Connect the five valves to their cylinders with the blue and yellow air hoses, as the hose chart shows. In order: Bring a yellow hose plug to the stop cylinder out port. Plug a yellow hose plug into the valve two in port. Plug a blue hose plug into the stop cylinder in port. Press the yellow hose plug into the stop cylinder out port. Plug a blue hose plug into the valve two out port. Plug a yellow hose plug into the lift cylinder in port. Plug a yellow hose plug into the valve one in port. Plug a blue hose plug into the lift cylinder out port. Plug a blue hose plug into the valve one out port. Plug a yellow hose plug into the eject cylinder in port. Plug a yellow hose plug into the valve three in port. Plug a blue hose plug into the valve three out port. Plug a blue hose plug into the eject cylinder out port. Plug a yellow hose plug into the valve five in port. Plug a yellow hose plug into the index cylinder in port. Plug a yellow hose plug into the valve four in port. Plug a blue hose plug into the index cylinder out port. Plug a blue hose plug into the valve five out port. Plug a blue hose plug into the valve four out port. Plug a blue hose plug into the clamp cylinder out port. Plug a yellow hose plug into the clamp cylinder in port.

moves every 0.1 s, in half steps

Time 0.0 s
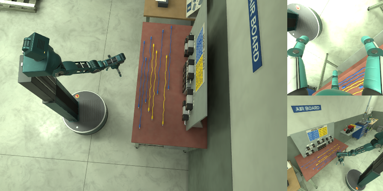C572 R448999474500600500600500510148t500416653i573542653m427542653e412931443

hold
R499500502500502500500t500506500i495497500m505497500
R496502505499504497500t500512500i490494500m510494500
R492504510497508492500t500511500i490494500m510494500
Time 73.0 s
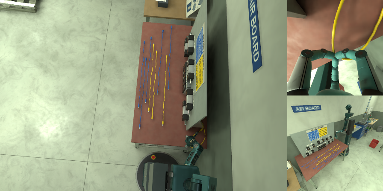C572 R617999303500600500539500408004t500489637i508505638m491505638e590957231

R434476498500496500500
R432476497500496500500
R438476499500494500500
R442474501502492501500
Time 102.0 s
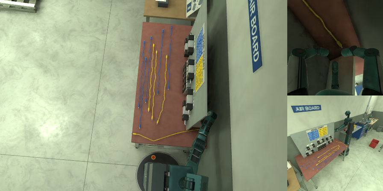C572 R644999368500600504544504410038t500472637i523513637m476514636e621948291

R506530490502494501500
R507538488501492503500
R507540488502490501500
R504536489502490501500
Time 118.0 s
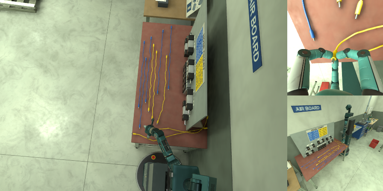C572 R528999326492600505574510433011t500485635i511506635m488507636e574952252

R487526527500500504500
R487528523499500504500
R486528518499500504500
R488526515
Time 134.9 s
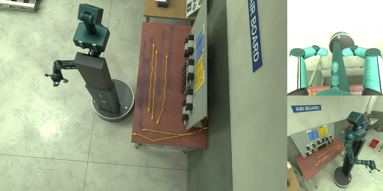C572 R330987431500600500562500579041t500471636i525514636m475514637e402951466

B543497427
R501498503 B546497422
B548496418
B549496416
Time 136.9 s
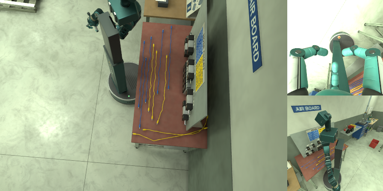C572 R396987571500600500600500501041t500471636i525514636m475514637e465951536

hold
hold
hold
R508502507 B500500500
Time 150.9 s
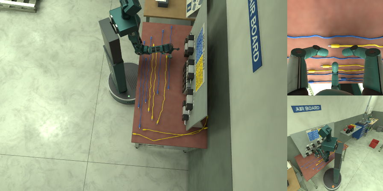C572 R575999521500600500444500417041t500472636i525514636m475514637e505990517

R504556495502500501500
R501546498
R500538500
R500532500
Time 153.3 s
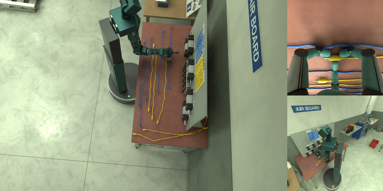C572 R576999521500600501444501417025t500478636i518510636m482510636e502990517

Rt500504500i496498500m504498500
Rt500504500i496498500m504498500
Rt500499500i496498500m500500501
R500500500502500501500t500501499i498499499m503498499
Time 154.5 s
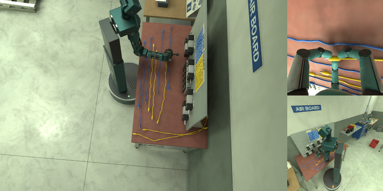C572 R576999522502596529444525421017t500482635i513508636m485509637e504990514

R499490502529500496500
R499492502529500496500
R500494500530500499500
R500496500526500499500
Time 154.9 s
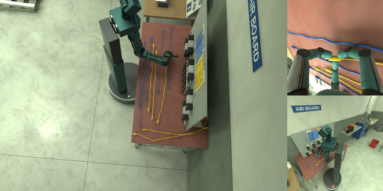C572 R576999522503587549445543428017t500483635i513508636m485509637e505989512

R499496502518500498500i497498498
R499498502511500500500
hold
hold
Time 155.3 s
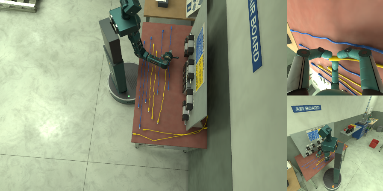C572 R576999523504582557445549433017t500483635i513508636m485509637e506989510

R500500500504500500500
R502498501509500499500
R503496499516500498500i498499499
R500492500522500498500m504498498
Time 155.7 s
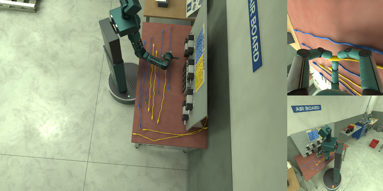C572 R576999523504579561445552435017t500483635i513508636m485509637e507989509

R500492500527500498500t500499500
R502492501529500496500i498499499
R501492503529500498500
R501492503529500498500t500501500i499499499m503498498
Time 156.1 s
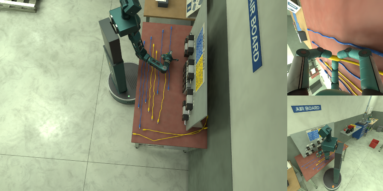C572 R576999524505564577446567448017t500482636i513508636m486508637e509988506

R499492502529500498500t500501500
R500492500527500498500
R500490500527500498500
R501492503527502498500
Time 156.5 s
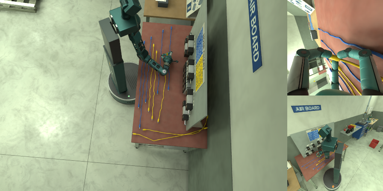C572 R576999524506547588447577463017t500482636i513508635m485508637e513986503

R501494503520500499500
R501496503513500499500
R500500500500500500500
hold
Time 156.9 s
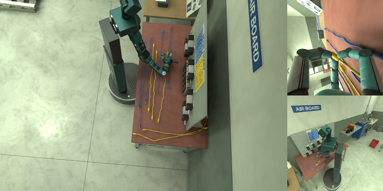C572 R576999525507538592448580471016t500482636i513508635m486508636e514985501

hold
hold
hold
hold
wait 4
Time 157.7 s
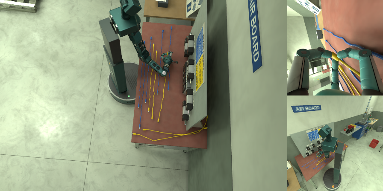C572 R576999525507539592447580470016t500482636i513508635m486508636e514985502

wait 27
Ri498499499m502499498
Rt500503498i496498497m505497496
Ri495497497m506496496
Rt500504498i494496497m507496496
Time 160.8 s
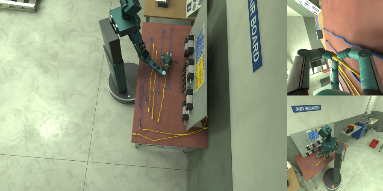C572 R576999525507539592447580470013t500484634i512507635m487507635e514985502

hold
hold
hold
hold
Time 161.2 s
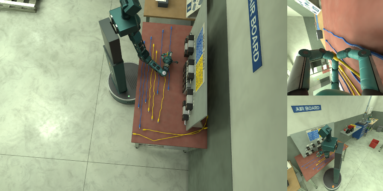C572 R576999525507539592447580470011t500487633i512507635m487507636e514985502

hold
R500500500496502499500
R500500500495506496500
R498500499490512492500
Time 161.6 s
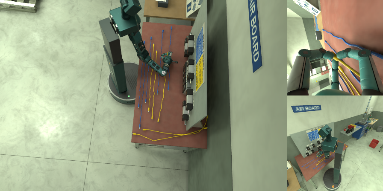C572 R576999524510542590448580469011t500487633i512507635m487507636e513986503

R497500501487516489500
R497502501484520487500
R497504501482522486500
R497506501482524486500
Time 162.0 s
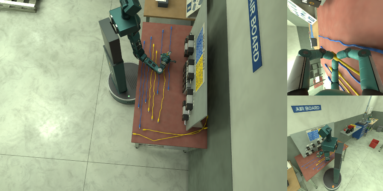C572 R576999524527551582451580466011t500487633i512507635m487507636e503989509

R498508499481524488500
R499508497480524490500
R500508500480524490500
R497512501481524493500
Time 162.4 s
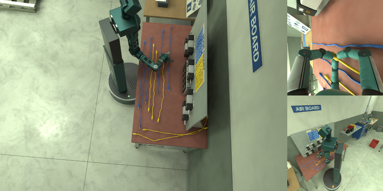C572 R577999524545559567451579463011t500487633i512507635m487507636e492991517

R497514501481524493500
R498514499483524495500
R498516499482524497500
R496522499484522498500
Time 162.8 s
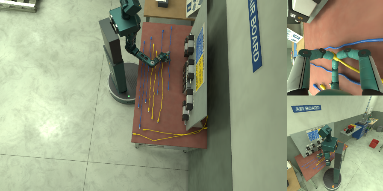C572 R577999523555565552447576462011t500487633i512507635m487507636e483991524

R496524499486518499500
R498520499491514501500
R500514500494508500500
hold
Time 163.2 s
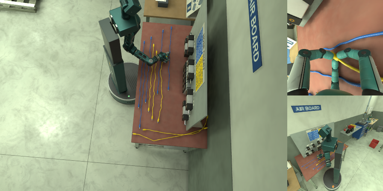C572 R576999522561568541444573462011t500487633i512507635m488507636e478990527

hold
hold
hold
R500500500
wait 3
Ri495497497
Rt500497501i499499498m502499498
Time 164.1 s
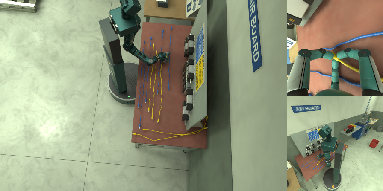C572 R576999522561568541444573462011t500487633i512507635m487507636e478990527

Rt500494503i504502501m497502500
Rt500492503i506504501m494503501
Ri506504501m494504501
Ri506503501m494503501
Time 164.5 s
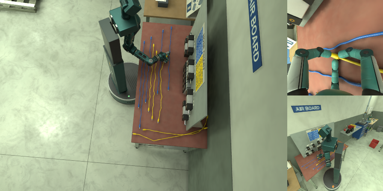C572 R576999522561568541444573462022t500479636i516509636m484509636e478990527

Rm495503501
Ri504502501
Rm496502502
hold
Ri502501501
hold
Ri501501501
hold
Ri500500502
R500502500
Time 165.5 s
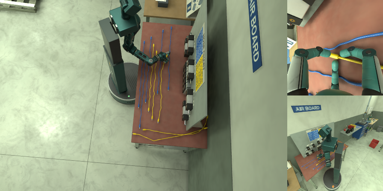C572 R576999522561568541444573462028t500478636i520511636m481511636e478990527

R499492502i500500501m498501502e500488500
R499476502e500472500
R502460501i499500499m501500500e500460500
R500448500m502499499e500458500
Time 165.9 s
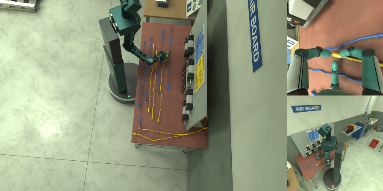C572 R576999522561568541444573462029t500478636i520511638m479512638e477985527

R500448500e497458501
R500456500e500458500
R500458500e500458500
R500460500e500458500
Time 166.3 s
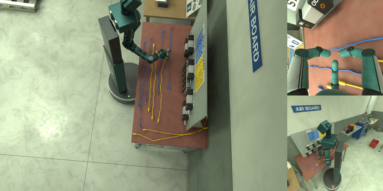C572 R576999522561568541444573462027t500478636i519511637m481511637e477976528

R500458500e500458500
R500460500e500458500
R500460500e500458500
R500470500e503458499
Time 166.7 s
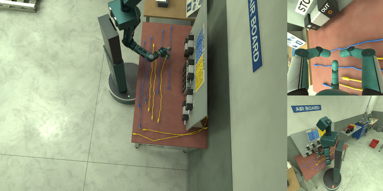C572 R576999522561568541444573462027t500478636i519511637m481511637e477967528

R500484500
hold
hold
hold
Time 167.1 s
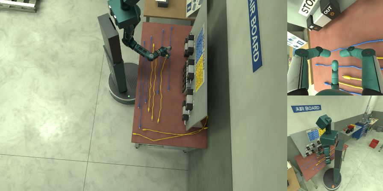C572 R576999522561568541444573462027t500478636i519511637m481511637e477964527

R500500500
hold
Rt500495505i504502504m496502504
Rt500479514i518511514m482511514
Rt500459517i538522517m462522517
Rt500450511i547527511m453527511
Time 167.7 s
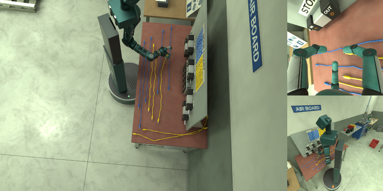C572 R576999522561568541444573462066t500458650i535520650m464521650e477964527

Rt500459503i534520503m466520503
Rt500475498i521512497m479512497
hold
hold
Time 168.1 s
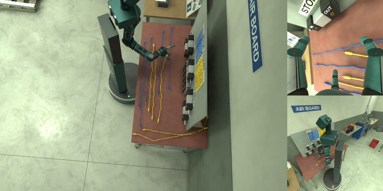C572 R576999522561568541444573462148t500416653i571541653m429541653e477964527

Ri502501500
hold
R500500500498500499500t500510500i494497500m505497500
R500502500496498499500t500513500i489494500m510494500
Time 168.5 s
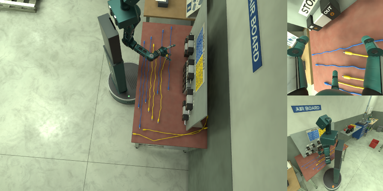C572 R576999522561568541444573461148t500417653i572542653m428541652e477964527

R500504500490496498500t500512500i490494500m511494500
R500506500482492497500t500508500i490494500m510494500
R499508502474488494500t500505500i490494500m510494500
R499512502471486493500t500504500i490494500m511494500
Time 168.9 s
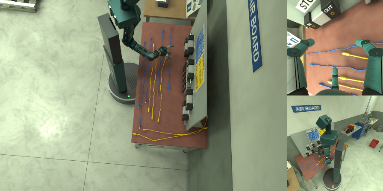C572 R576999522561571536448569450119t500431653i558534653m442534652e477964527

R499512504469484492500t500505500i490494500m511494500
R499510504467482491500t500507500i490494500m511494500
R499510502469482490500t500508500i490494500m511494500
R499510502471482491500t500508500i490494500m511494500
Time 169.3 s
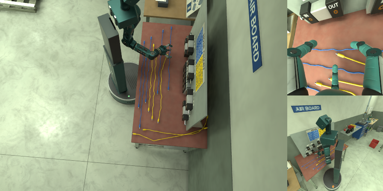C572 R576999523562574526460558429095t500439653i546527653m455526652e477964527

R500512500471480491500t500509500i490494500m510494500
R499512502472478489500t500509500i490494500m510494500
R499512502472478489500t500509500i490494500m510494500
R499510502472478489500t500510500i489494500m510494500
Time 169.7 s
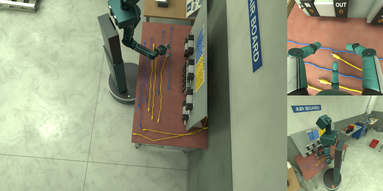C572 R576999523564574520476544413070t500449653i535520653m466519652e477964526

R498510499472478489500t500512500i489494500m510494500
R498510499474476490500t500512500i490494500m509495500
R499510502476474490500t500513500i495497500m504497500
R500508500476474490500t500513500i496498500m503498500
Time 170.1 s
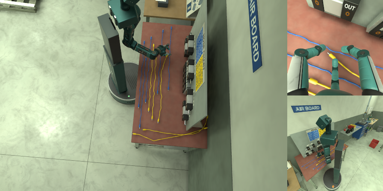C572 R576999523567572517495527404044t500464653i524514653m477513653e478965525

R500510500476474490500t500502499i497498499m503498499
R500510500477474489500t500504498i492496497m508496497
R499510502477472489500t500504500i499500500m501500500
R497510501478472489500t500505499i498499499m502499499
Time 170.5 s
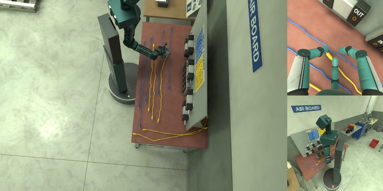C572 R576999523570569518516510402031t500471652i519511651m482511651e480965524

R498508499481470488500t500506499i496497499m504498499
R498508499483470489500t500502500i502501501m498501501
R500508500485468490500t500501500i499500500m501500500
R500510500485468490500t500499502i505503502m495503502
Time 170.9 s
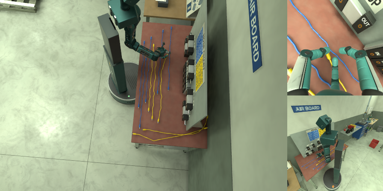C572 R575999523571566525538495408029t500475652i519511652m481511651e484965523

R501510498485468490500t500499501i503502501m497502501
R498510499487468490500
R501508498487468490500
R500508500487466490500
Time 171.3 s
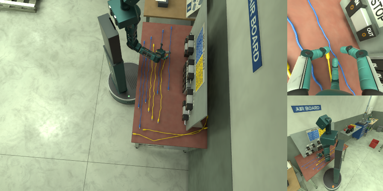C572 R575999523569564535557482420034t500475653i521512653m478512652e489965520

R498508499487466489500
R499508497489466489500
R501508496491466490500
R501508498492464493500
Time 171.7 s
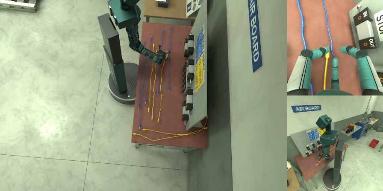C572 R575999523564561547573471439034t500474653i522512653m478513652e495965516

R501508498494464493500
R503508499497464492500
R503508499497464492500
R503506499498464493500
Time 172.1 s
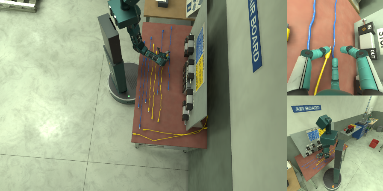C572 R575999524554559559584465458034t500474653i522512653m478513652e504964512

R503506499498464493500
R503506499500464494500
R503506499502466494500
R501504498501468496500
